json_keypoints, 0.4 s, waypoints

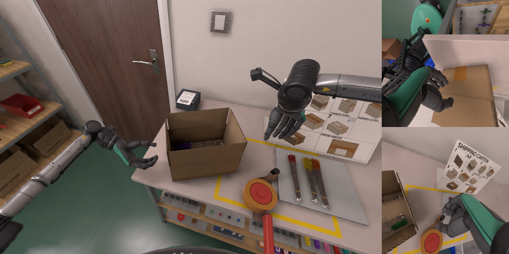R 424 -254 1053, -18 18 -97, 64 -72 -25, 28, tips 15 26 125, 21 68 125, 4 68 126, -13 69 122, -27 71 109. L 442 143 929, 16 -99 -3, 54 6 84, 36, tips 15 -21 124, 21 -72 125, 4 -72 125, -12 -73 122, -28 -74 109. Base. Head 0 45. Camera 91 0 1433, 69 0 -72, 0 -100 0
{"right": {"points": [445.6, -275.3, 1169.2, 409.2, -236.4, 1059.1, 439.7, -270.9, 1047.1], "thumb": [14.8, 25.6, 124.8], "index": [20.9, 68.0, 125.4], "middle": [4.2, 68.4, 125.8], "ring": [-12.5, 68.6, 121.6], "little": [-27.4, 71.1, 108.7]}, "left": {"points": [423.1, 260.9, 932.3, 457.7, 144.3, 952.0, 427.2, 140.8, 905.0], "thumb": [15.0, -21.0, 124.5], "index": [20.8, -71.9, 125.3], "middle": [4.1, -72.4, 124.9], "ring": [-12.2, -73.2, 121.6], "little": [-28.0, -74.2, 109.3]}, "base": [0.0, 0.0, 0.000], "head": [0.000, 0.786]}

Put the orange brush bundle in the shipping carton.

{"right": {"points": [416.2, -374.2, 1140.3, 405.8, -337.4, 1024.1, 418.3, -382.9, 1018.3], "thumb": [14.9, 25.6, 124.7], "index": [20.8, 68.1, 125.4], "middle": [3.8, 68.2, 126.1], "little": [-27.4, 71.2, 108.8]}, "left": {"points": [423.2, 261.1, 932.3, 457.6, 144.5, 951.8, 427.3, 141.0, 905.2], "thumb": [14.9, -20.7, 124.5], "index": [20.9, -72.3, 125.1], "middle": [4.1, -72.5, 124.9], "ring": [-12.2, -72.7, 121.6], "little": [-27.9, -74.4, 109.3]}}
